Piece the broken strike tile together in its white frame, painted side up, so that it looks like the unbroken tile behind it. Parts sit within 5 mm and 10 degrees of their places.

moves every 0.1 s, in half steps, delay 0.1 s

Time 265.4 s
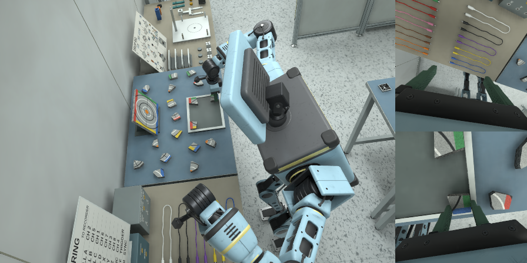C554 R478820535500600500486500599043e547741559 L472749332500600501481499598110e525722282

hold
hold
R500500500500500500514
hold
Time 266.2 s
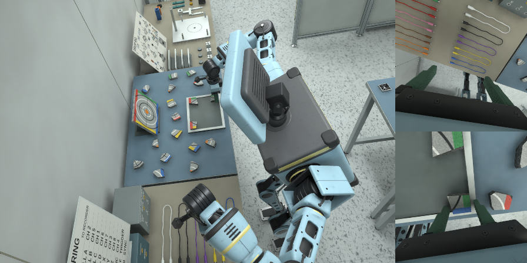C554 R479820535500600499486500599057e548741559 L472749332500600501481499598110e525722282

R500480500
R501468509500502500500
R503458524500508500500e522502496
R504466549500514500500e526502496
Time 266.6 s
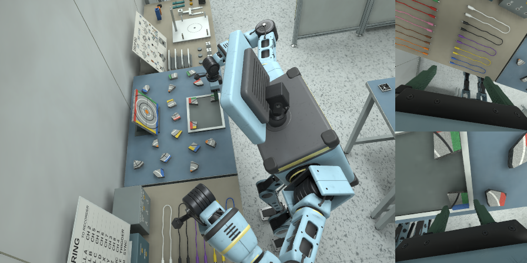C554 R479814538500600500489500599057e551741559 L472749331500600501481499598110e525722282

R507486573500520500500e523498494
R507500580500520500500e518496495
R504506568500516500500e511498497
R503508551502510501500e509500499
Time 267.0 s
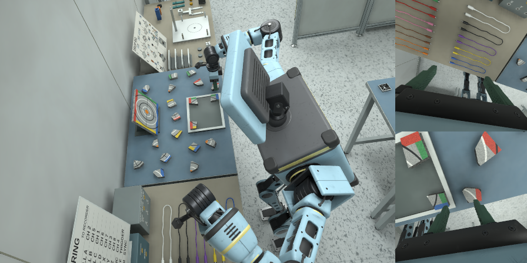C554 R480812552500600499501501600057e555740558 L472749332500600501481499598110e525722282

R504508535502506501500
R502504520
hold
hold
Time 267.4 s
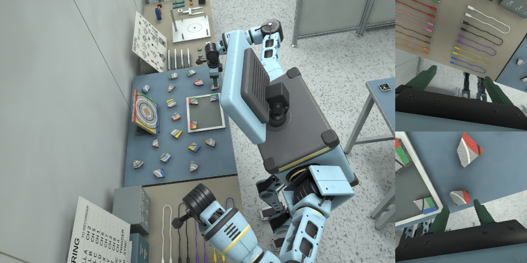C554 R481813558499600500505500600057e555740558 L472749332500600501481499598110e525722282

R500514500
R499528502
R499534502
R498534499
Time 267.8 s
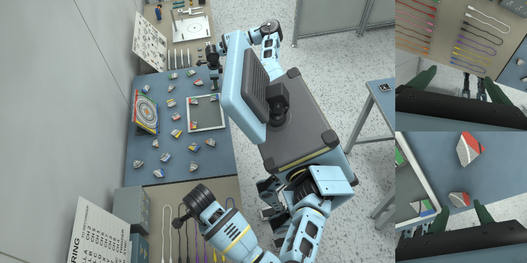C554 R480818559499600500505500600057e554741558 L472749332500600501481499598110e525722282

R501526498
R500518500
hold
R500502500
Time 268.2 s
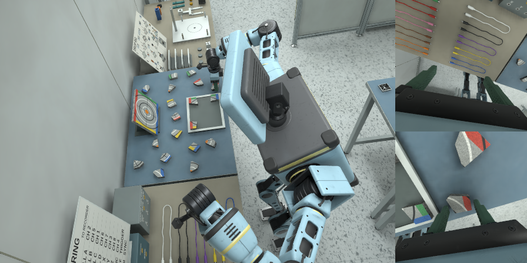C554 R480823559499600500505500600057e553741558 L472749332500600501481499598110e525722282

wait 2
R500500500500500500460
R500500500500500500460
R500500500500500500460
R500500500500500500490
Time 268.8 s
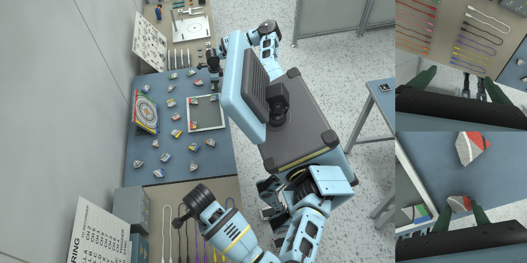C554 R480823559499600500505500600045e553741558 L472749332500600501481499598110e525722282

R500492500500500500490
R500478500500500500490
R495464490500494500500e509502499
R485454473498480499500
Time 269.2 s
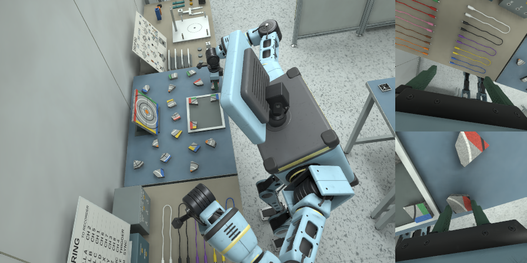C554 R480819558499600500505500600045e554741558 L472749332500600501481499598110e525723282

R470456449498460499500
R453472423500438500500
R445486408500422500500
R445494408500414500500e426520509
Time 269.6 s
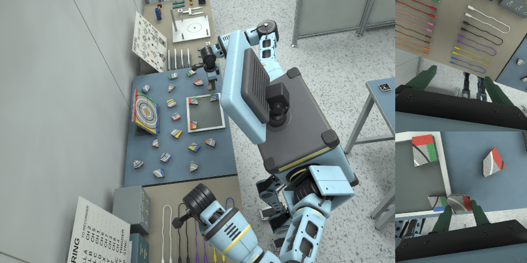C554 R472812545499600500468500595045e545742560 L472749332500600501481499598110e525723282

R448498411500410500500e423526506
R450500411500410500500
R448502411500412500500
R445504406500412500500
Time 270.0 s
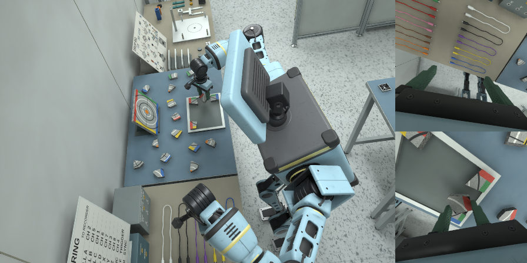C554 R461811525500600500415500553045e526747560 L472749332500600501481499598110e525722282

R448506411498424501500
R456508424498442501500
R467510444499460502500
R478510462500476500500
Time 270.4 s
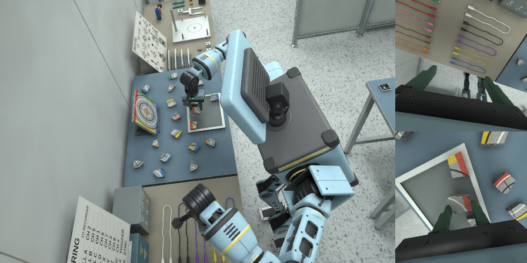C554 R451813509500600499400500506045e511750557 L472749331500600501481499598110e525722282

R486508477500488500500
hold
R499500498
R502498501500500500500
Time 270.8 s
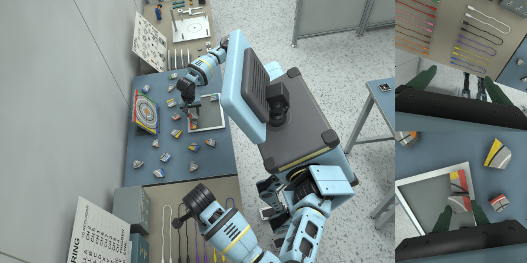C554 R448814503500600499400500494045e505752554 L472749332500600501481499598110e525722282

hold
R500502500
R500506500
R500508500
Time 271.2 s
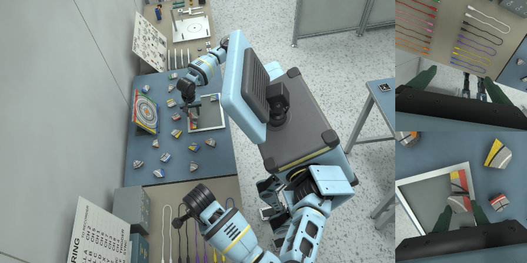C554 R448814503500600499400500494045e505752554 L472749332500600501481499598110e525722282

R500508500
R500510500
R500510500
R500510500
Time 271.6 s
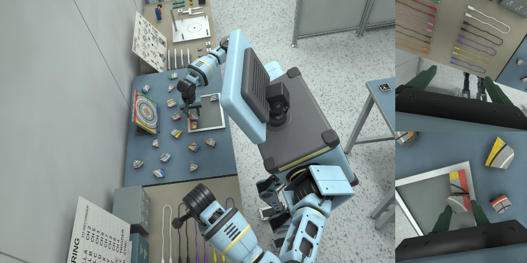C554 R448817503500600499400500494045e505753554 L472749332500600501481499598110e525722282

R500510500
R500510500
R500508500
R500508500
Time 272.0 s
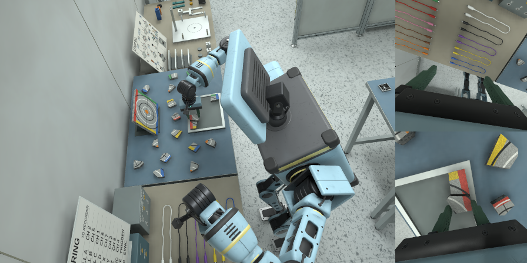C554 R448819503500600499400500494045e505753554 L472749332500600501481499598110e525722282

R498508499
R499506498
R499502498500498500500
R500500500500500500500
